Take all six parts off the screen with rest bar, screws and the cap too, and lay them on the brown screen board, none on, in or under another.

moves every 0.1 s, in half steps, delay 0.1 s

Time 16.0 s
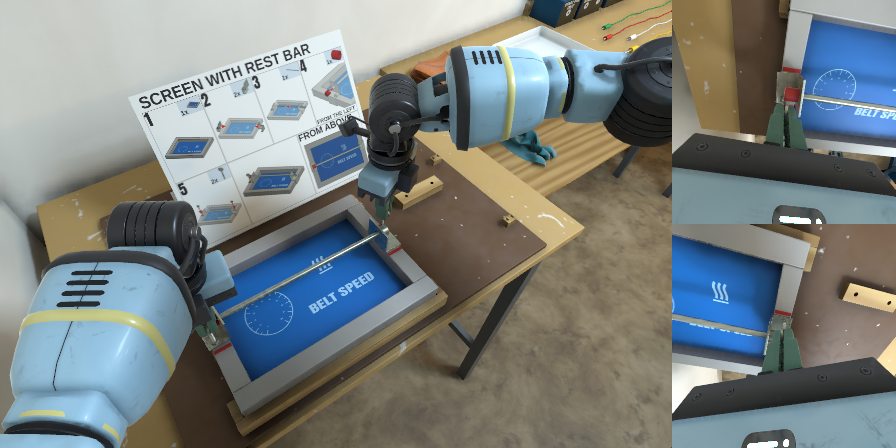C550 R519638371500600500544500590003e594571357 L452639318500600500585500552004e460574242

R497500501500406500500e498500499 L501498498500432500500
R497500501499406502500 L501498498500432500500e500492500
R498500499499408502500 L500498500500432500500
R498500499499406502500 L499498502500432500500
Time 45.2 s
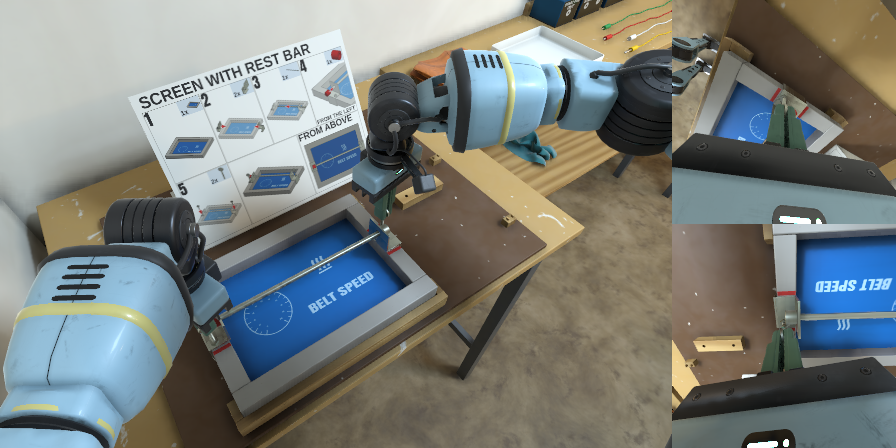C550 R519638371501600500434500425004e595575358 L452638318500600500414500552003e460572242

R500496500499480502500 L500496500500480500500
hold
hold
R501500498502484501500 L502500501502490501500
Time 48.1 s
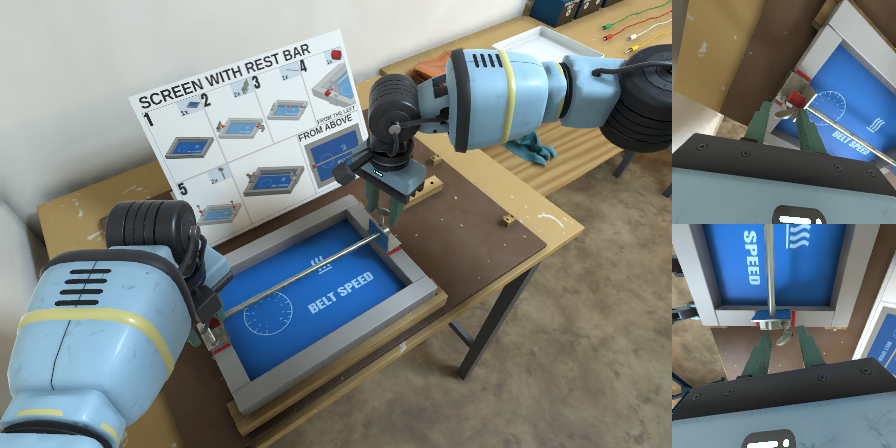C550 R519639370500600500435500576037e594573358 L452639318500600500568500573037e460574242

R500498500500612500500 L502498501500612500500
R501500498500612500500 L502498501500612500500e500498504
R501502498500612500500 L500498500500612500500
R500500500500612500500 L499500502500612500500
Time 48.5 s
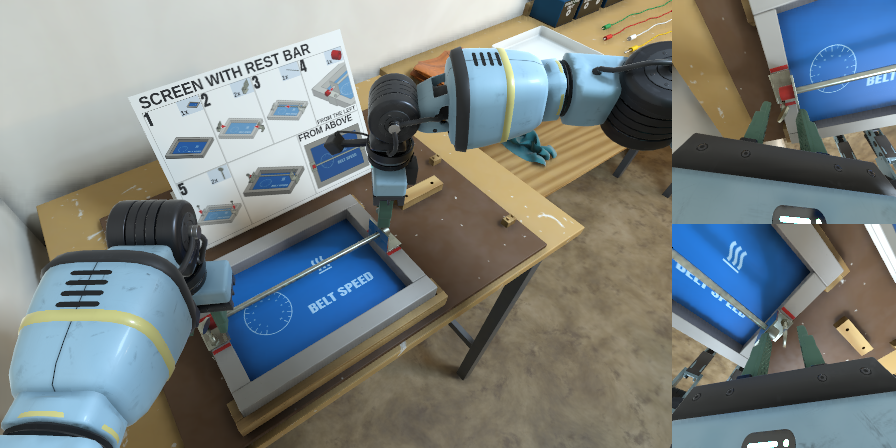C550 R519639370500600500513500599037e594572358 L452639318500600500600500499037e460574242

R499498502500612500500e498486496 L499500502500612500500
R500500500500612500500 L500500500500612500500
R500500500500614500500 L500500500500612500500e500498500
R500498500500612500500 L500500500500612500500
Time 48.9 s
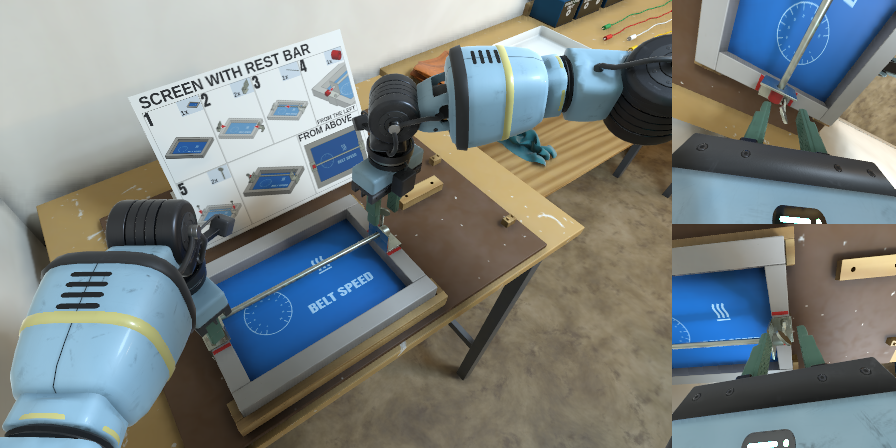C550 R519639370500600500582500557037e594570357 L452639318500600500566500425037e460575242

R500498500500612500500 L500498500498612499500
R502500501500612500500 L501500498498612499500
R500500500500612500500 L500500500501612498500
R500500500500612500500 L500502500500612500500e500498500
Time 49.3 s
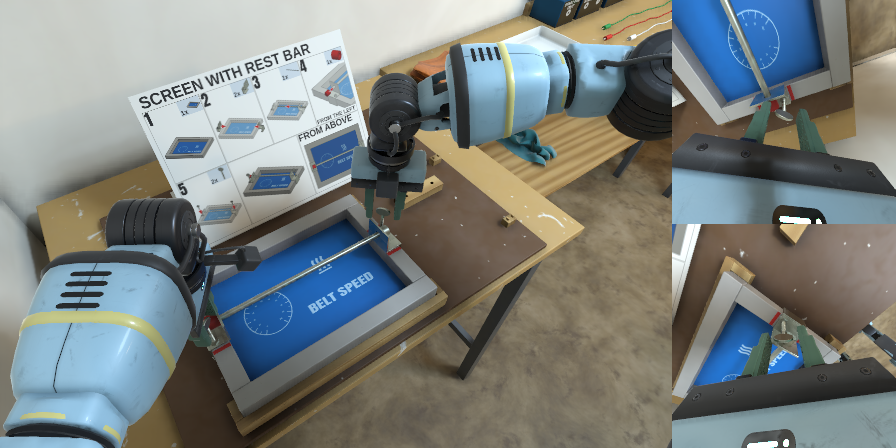C550 R519639371500600500597500477037e594568357 L452639318500600500489500401037e460576242

R498498499500612500500 L500500500500612500500
R500498500500612500500 L499500502500612500500
R500500500500612500500 L499500502500612500500
R500502500498604499500 L500500500500606500500
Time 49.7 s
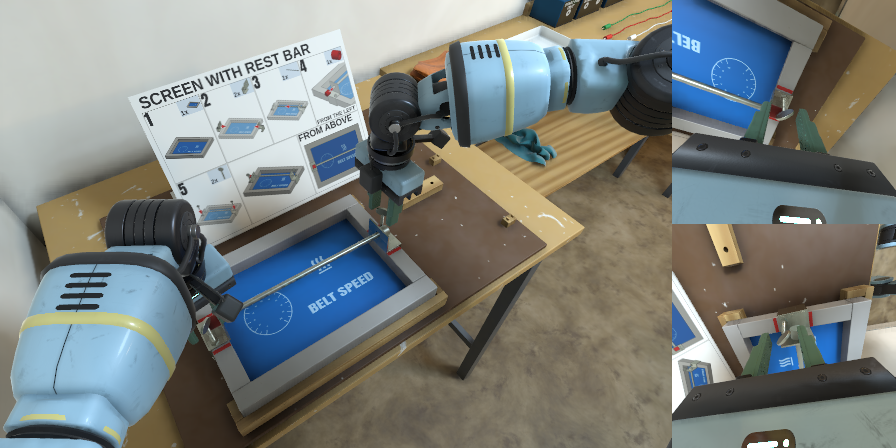C550 R519638371500600500549501413037e593566356 L452639318500600500419500441037e460576242

R500500500498566499500 L500500500500566500500
R502500501500524500500 L500502500500524500500
L500500500
hold
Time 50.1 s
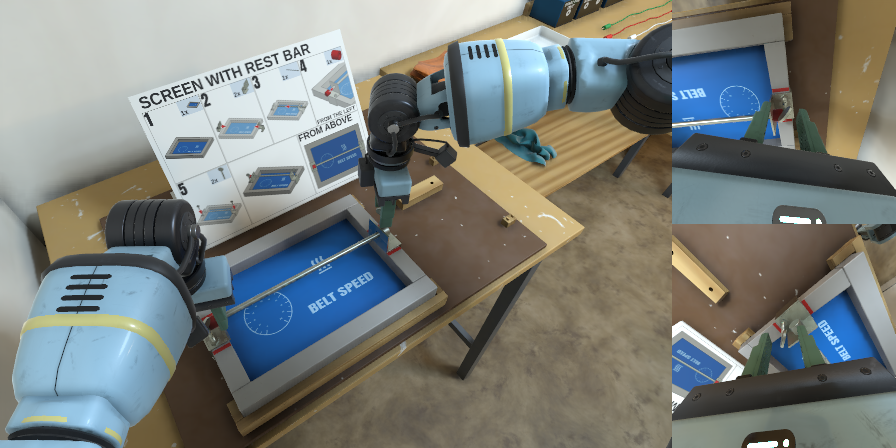C550 R519639370500600500511500401037e593566355 L452639318500600500402500478037e460577242

hold
hold
R500500500500500500463 L500500500500500500463
hold
hold
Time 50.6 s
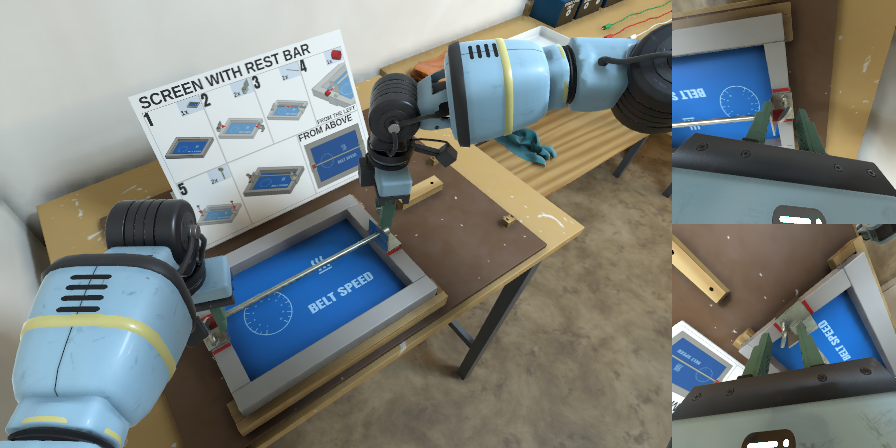C550 R519639371500600500511500401028e593565355 L452639318500600500402500478027e460577242

hold
hold
hold
hold
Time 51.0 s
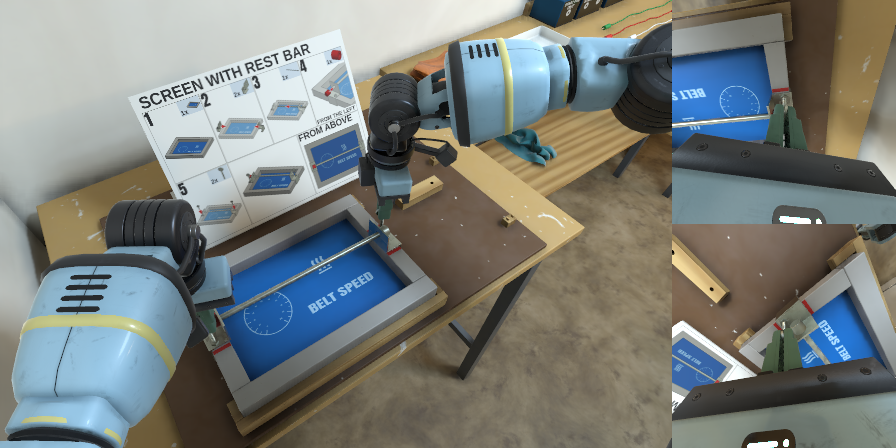C550 R519638371500600500511500401003e593565355 L452639318500600500402500478004e460577242

hold
R498500499500456500500 L500500500500456500500e501492503
R498500499500414500500 L500498500500412500500
R498500499500398500500 L500498500500396500500
R498498499500396500500 L502498501500396500500
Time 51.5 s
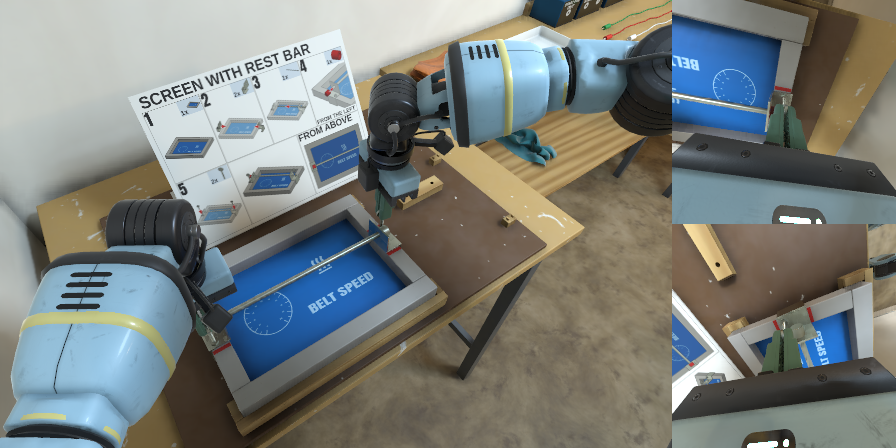C550 R519638371500600500549500413003e593566356 L452639318500600500419500441004e460576242

R498498499500394500500e500504500 L502498501501396498500
R498498499499396502500 L502496501501396498500
R500498500499396502500 L503496499501396498500e500492500
R500498500499394502500 L503498499500396500500
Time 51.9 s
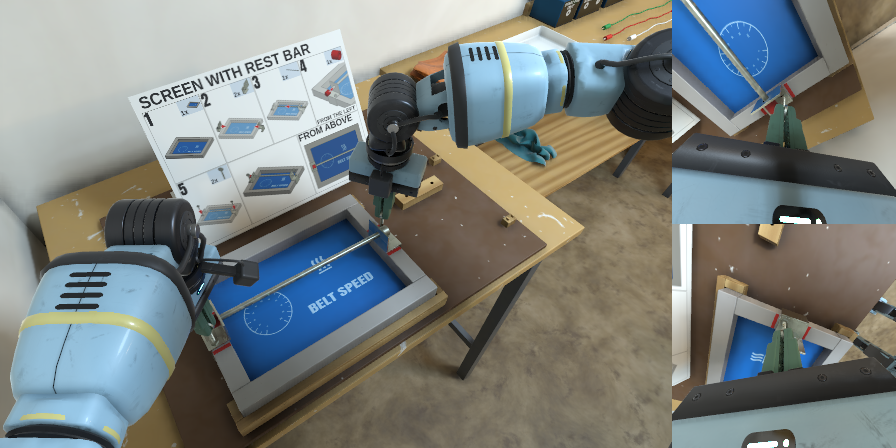C550 R519638371500600500596500472003e593568356 L452638318500600500484500401004e460576242

R500498500499394502500 L502498501500396500500
R500498500500396500500 L502498501501394498500
R498498499500396500500 L502498501503394499500
R498498499500396500500 L502498501502396501500e500492496
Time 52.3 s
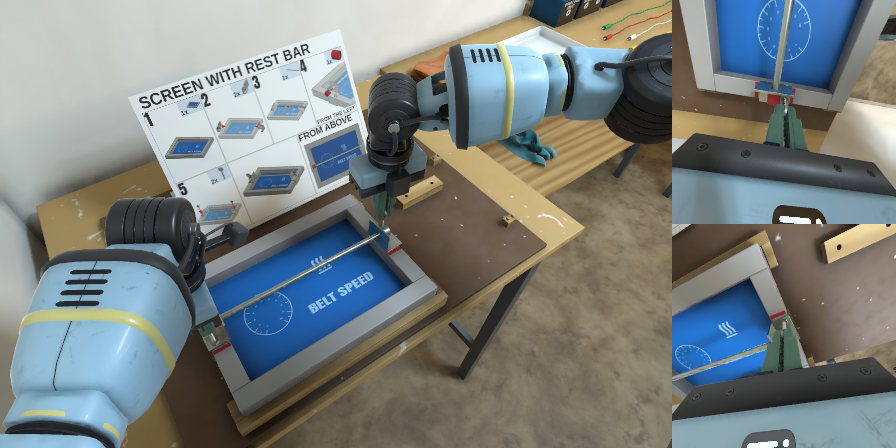C550 R519638371500600501588499548003e594570357 L452638318500600499558499419004e460575242

R500500500499396502500 L502498501500396500500
R500500500497396501500 L500498500501396498500
R500500500497394501500 L500498500501396498500
R500500500500394500500 L500498500500394500500
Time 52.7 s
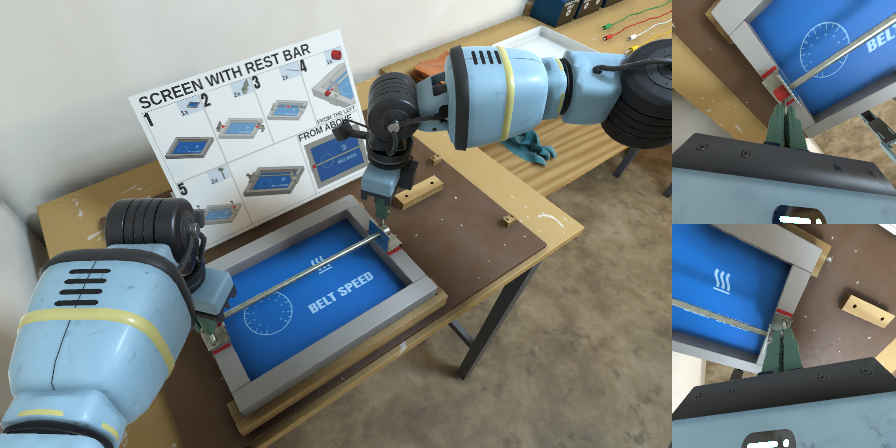C550 R519638371500600500529500596003e594572357 L452638318500600500598500482004e460574242

R500500500500396500500 L503498499500394500500e500492500
R500500500499396502500 L503498499500396500500
R501500498499396502500 L500498500500396500500
R501500498500394500500e502498501 L500498500500394500500
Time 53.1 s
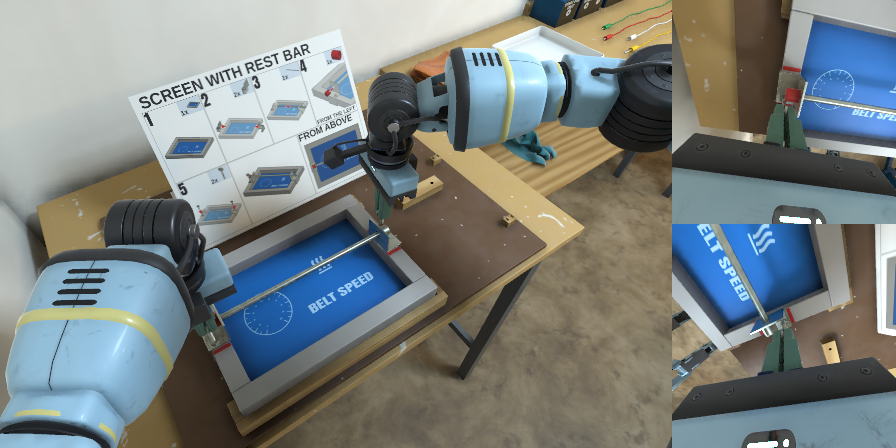C550 R519638371500600500453500588003e594573358 L452638318500600500582500557004e460574242

R501500498500394500500 L500498500500394500500
R500500500500396500500 L501498498500396500500
R500500500500396500500 L501496498500396500500e501492498
R500500500500396500500 L501496498500396500500
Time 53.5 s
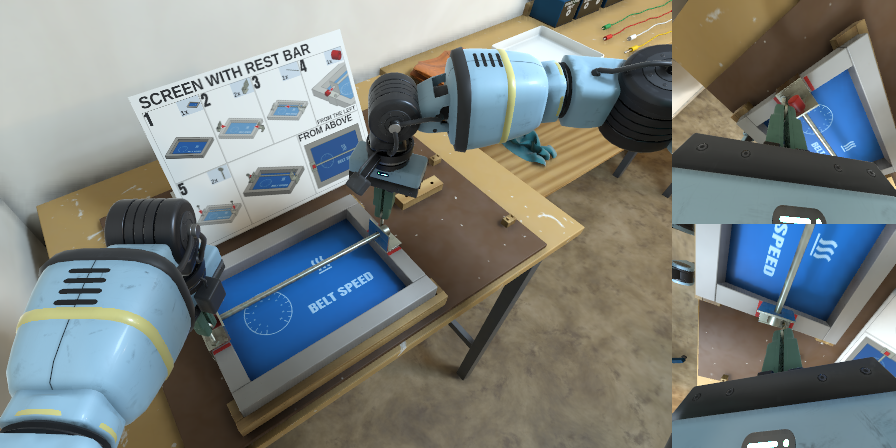C550 R519638371500600500405500530003e595574358 L452638318500600500519500598004e460574242

R500500500500396500500 L500496500500394500500
R500498500498396499500 L500496500500394500500
R500498500498394499500 L500496500500396500500e501490498
R500498500500394500500 L500496500501396498500
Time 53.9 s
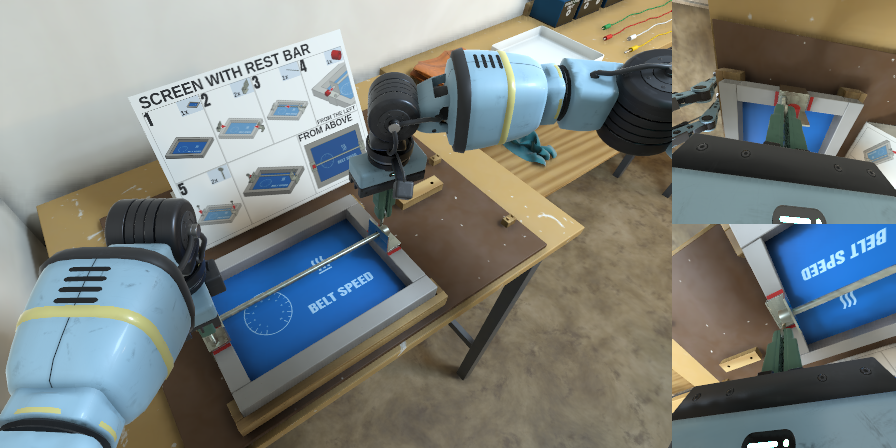C550 R519638371501600500411500454003e595575358 L452638318500600499444500583004e460573242

R500498500499396502500 L502496501502396501500
R500498500499402502500 L502496501502402501500
R500498500500438500500 L502496501500438500500
R499498497500478500500
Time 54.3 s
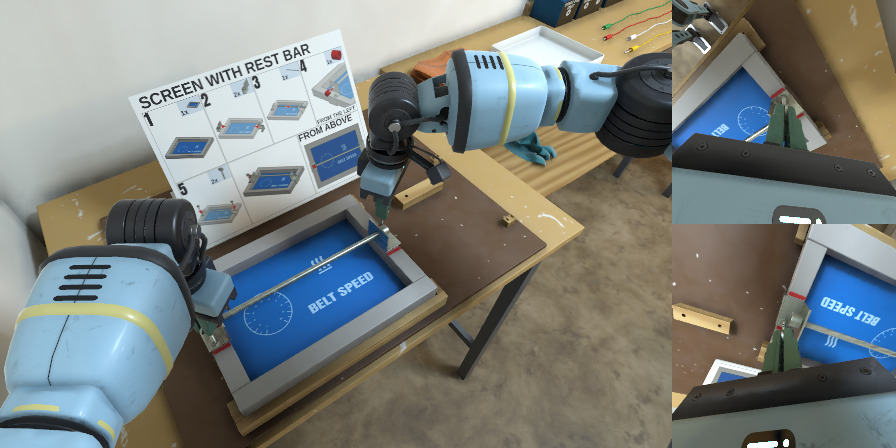C550 R519638371500600500464500407003e595576358 L452638318500600500403500525004e460572242

hold
hold
R499496497 L500494500
R499494497 L499490502
hold
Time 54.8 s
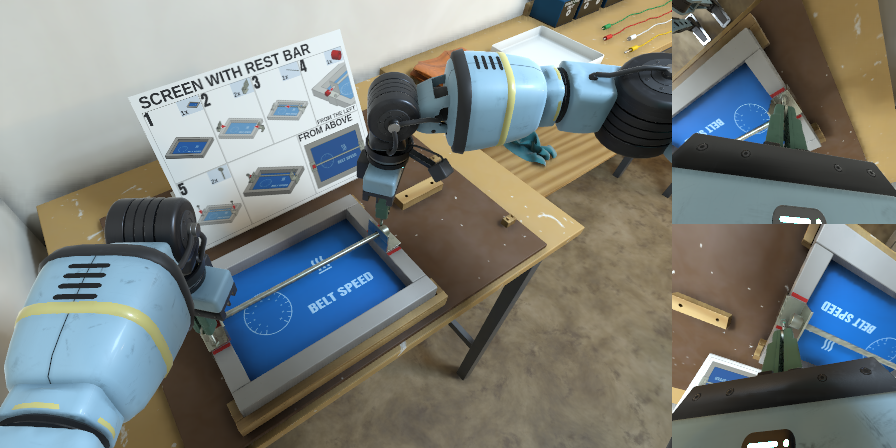C550 R519638371501600500467501405003e595576358 L452638318500600499402500522004e460572242

hold
hold
R499500497 L502500501
R499504497 L501504503
hold
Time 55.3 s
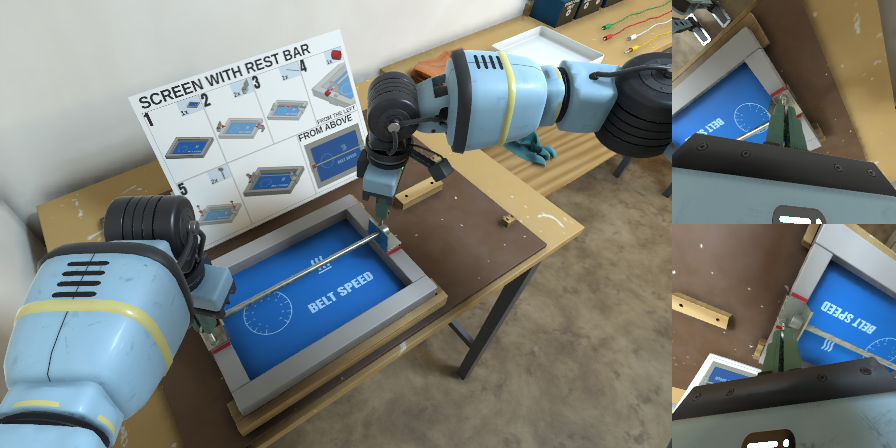C550 R519638371501600501467501405003e595576358 L452638318500600499402500522004e460572242

R500504500 L500500500
hold
hold
R498502499499500502534 L500500500501498498533
